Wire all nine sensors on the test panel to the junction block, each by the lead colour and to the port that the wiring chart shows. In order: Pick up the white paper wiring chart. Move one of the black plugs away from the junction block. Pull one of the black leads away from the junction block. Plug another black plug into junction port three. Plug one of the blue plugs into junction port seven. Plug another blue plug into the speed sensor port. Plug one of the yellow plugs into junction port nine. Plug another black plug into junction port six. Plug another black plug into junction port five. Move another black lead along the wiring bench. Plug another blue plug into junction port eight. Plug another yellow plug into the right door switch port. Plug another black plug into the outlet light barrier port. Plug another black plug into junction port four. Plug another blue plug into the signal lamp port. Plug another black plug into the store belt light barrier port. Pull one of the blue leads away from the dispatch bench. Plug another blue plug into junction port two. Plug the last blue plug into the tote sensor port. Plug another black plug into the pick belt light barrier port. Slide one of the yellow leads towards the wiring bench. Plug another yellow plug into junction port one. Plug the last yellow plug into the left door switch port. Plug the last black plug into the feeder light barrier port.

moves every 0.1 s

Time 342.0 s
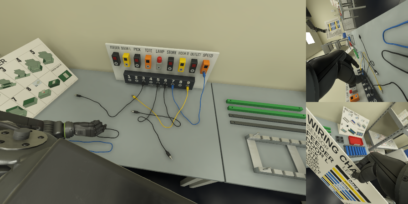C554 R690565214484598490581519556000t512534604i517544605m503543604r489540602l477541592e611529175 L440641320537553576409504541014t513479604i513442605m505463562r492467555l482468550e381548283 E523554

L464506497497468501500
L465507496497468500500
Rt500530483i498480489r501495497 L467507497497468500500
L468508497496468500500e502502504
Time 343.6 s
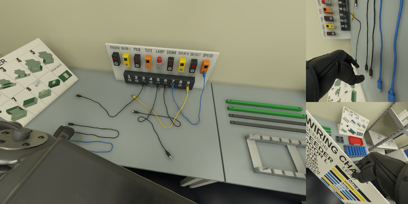C554 R690565214484598490581519556000t512533604i518543605m503543604r489541602l477541592e611529175 L397653314440570539449504414014t513479604i513442605m505463562r492467555l482468550e382554286 E523554

L475510496498469494500
L479509497498474495500
L484506498499480496500
L490504499499488498500
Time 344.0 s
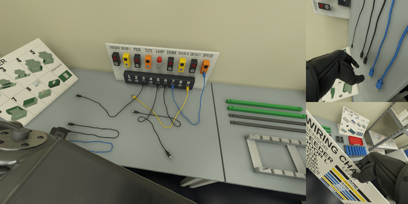C554 R690565214484598490581519556000t512533604i518543605m503543604r489541602l477541592e611529175 L388657311435575513483503401014t513479604i513442605m505463562r492467555l482468550e382555287 E523554

L495502500500494499500
hold
hold
hold
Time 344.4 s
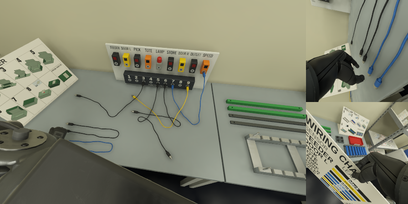C554 R690565214484598490581519556000t512533604i518543605m503543604r489541602l477541592e611529175 L387657311435575510489503401014t513479604i513442605m505463562r492467555l482468550e382556287 E523554

hold
hold
hold
hold
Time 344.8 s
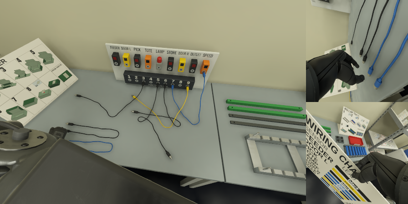C554 R690565214484598490581519556000t512533604i518543605m503543604r489541602l477541592e611529175 L387657311435575510489503401014t513479604i513442605m505463562r492467555l482468550e382556287 E523554

L496508502500499500500
L493516503500498500500
L492522503
L493522502500498499500
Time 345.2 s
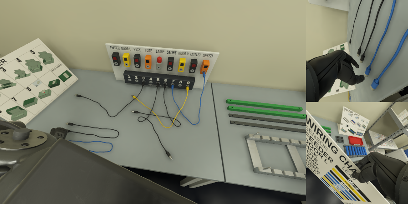C554 R690565214484598490581519556000t512533604i518543605m503543604r489541602l477541592e611529175 L385662312435575509490503401014t513479604i513442605m505463562r492467555l482468550e384559290 E523554

L495520501
L497517500
L499511500
L499506500
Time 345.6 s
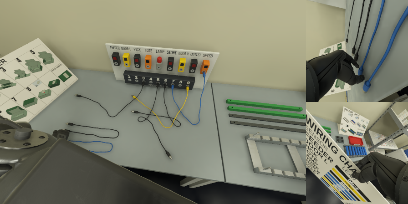C554 R690565214484598490581519556000t512533604i518543605m503543604r489541602l477541592e611529175 L384668312435576508491503400014t513479604i513442605m505463562r492467555l482468550e386564292 E523554

hold
hold
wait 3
L498500500
hold
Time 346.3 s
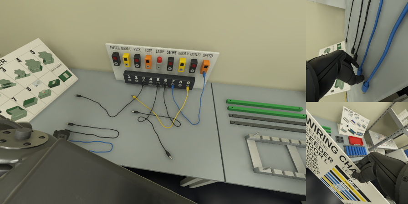C554 R690565214484598490581519556000t512533604i518543605m503543604r489541602l477541592e611529175 L384668312435576508491503400014t512479604i513442605m505463562r492467555l482468550e386564293 E523554

hold
hold
L499500499
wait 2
Lt500498500i500501500
Lt500495500i500504500
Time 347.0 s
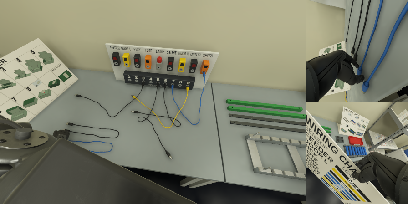C554 R690565214484598490581519556000t512533604i518543605m503543604r489541602l477541592e611529175 L384668312435576508491503400012t513478604i513443605m505463562r492467555l482468550e386564293 E523554

hold
Lt500496500i500504500
Lt500496500i500504500
Lt500496500i500504500
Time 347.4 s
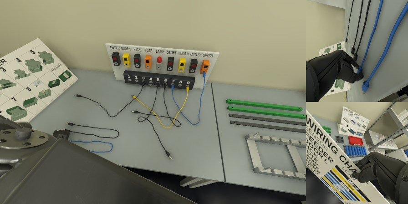C554 R690565214484598490581519556000t512533604i518543605m503543604r489541602l477541592e611529175 L384668312435576508491503400005t513473604i513447605m505463562r492467555l482468550e386564292 E523554

Lt500496500i500504500
Lt500499500i500501500
Lt501494498i501506498m500500499r500499499l500499499
Lt501489496i502511496m500500497r500500498l501500498
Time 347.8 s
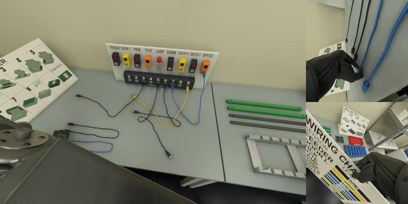C554 R690565214484598490581519556000t512533604i518543605m503543604r489541602l477541592e611529175 L384668312435576508491503400003t513472604i513449605m505463562r492466555l482467549e386564293 E523554

Lt501487495i502512495r500500497l501500498
Lt501487496i502512496m500500497l501500498
Lm500500497r500500498l500500498
Lr500500498l500500498
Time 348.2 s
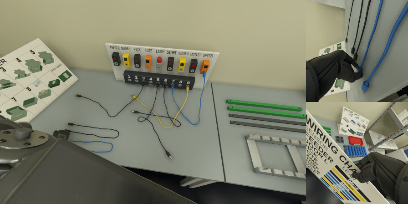C554 R690565214484598490581519556000t512533604i518543605m503543604r489541602l477541592e611529175 L384668312435576508491503400002t513471604i513450605m505463558r492467552l483467546e386564292 E523554

Lm500500497r500500498l500500498
hold
Lm500500498r500500498l500499498
L499495500m500500498r500500498
L499485500
L499476500
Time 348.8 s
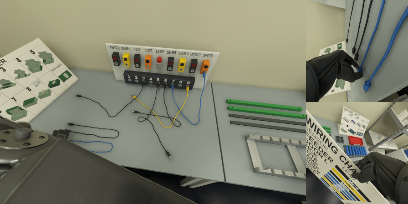C554 R690565214484598490581519556000t512533604i518543605m503543604r489541602l477541592e611529175 L384666312435576508491503400002t513471604i513450605m505463554r492467549l482466544e385563292 E523554

L499471499m500499498r499499499l500499499
Rt501530482i497479488r501496498 L499475499
L499485499
hold
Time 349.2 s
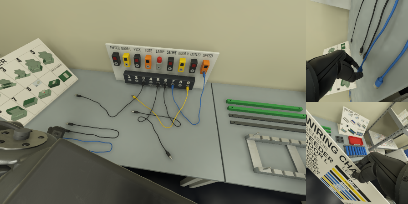C554 R690565214484598490581519556000t512534604i518543605m503543604r489541602l477541592e611529175 L384658312435576508491503400002t513471604i513450605m505462553r491466548l482465543e382555287 E523554

Lr500499499
hold
hold
L507498501500505500500
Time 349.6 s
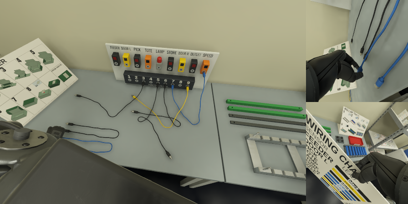C554 R690565214484598490581519556000t512534604i518544605m503543604r489541602l477541592e611529175 L384658312435576508491503400002t513471604i513450605m505462553r492465547l482465543e382555287 E523554

L516495503500511500500
L528491506500519500500
L536488508499525500500
L542487509499530500500
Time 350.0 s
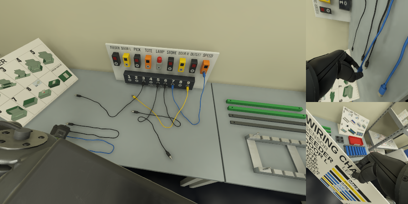C554 R690565214484598490581519556000t512534604i518544605m503543604r489541602l477541592e611529175 L392655314437575519473503404002t513471604i513449605m505462553r492465547l482465543e382554286 E523554

L544486510500532500500
L544486510500532500500
L544485511500532499500
L544485511500532499500
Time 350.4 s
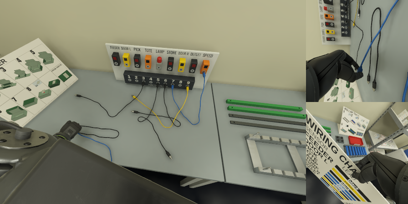C554 R690565214484598490581519556000t512534604i518544605m503543604r489541602l477541592e611529175 L408650318448575540441502420002t513471604i513449605m505462553r492465547l482465543e381550284 E523554

L544485511500533499500
L544485511500533500500
L544485512499533500500
L544486512499532500500
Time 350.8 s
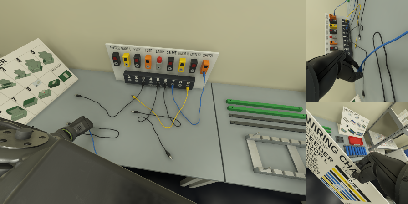C554 R690565214484598490581519556000t512534604i518543605m503543604r489541602l477541592e611529175 L424645322466576556415501447002t513471604i513450605m505462553r492465547l482465543e380547282 E523554

L543486512499532499500
L543485512500532499500
L544485513500533499500
L544485513500533500500
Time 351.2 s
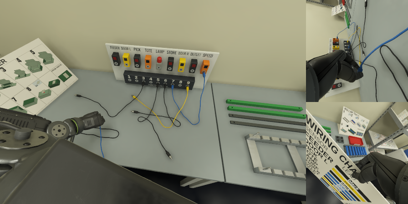C554 R690565214484598490581519556000t512534604i518544605m503543604r489541602l477541592e611529175 L438641326486576563403501477002t513471604i513450605m505462553r492465547l482465543e380545282 E523554

L543486513500532500500
L535488511500526500500
L527490509500520499500
L521492507499516500500
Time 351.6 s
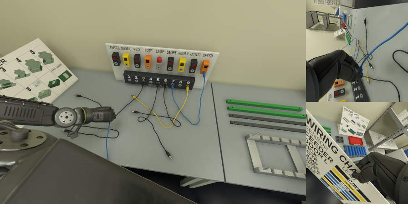C554 R690565214484598490581519556000t512534604i518544605m503543604r489541602l477541592e611529175 L453636330509576564401501514002t513471604i513450605m505462553r492465547l482465543e381547284 E523554

L519492506500514500500e503506508
Re501498500 L517493506500513500500e505501513
Re500499500 L515494506500512500500e507496518
Re500500500 L513496505500511499500e509493521
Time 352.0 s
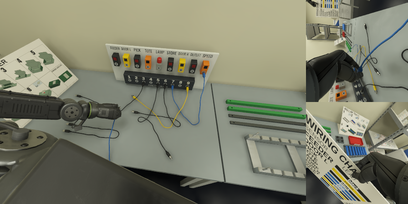C554 R690566214484598490581519556000t512534604i518543605m503543604r489541602l477541592e611529175 L459635332517576563404500527002t513471604i513450605m505462553r492465547l482465543e382549288 E523554

L513495505499511499500e511490522
L513495504499512498500e512489523
L515494504498513498500e513491523
L518494504498515499500t501489496r500499500
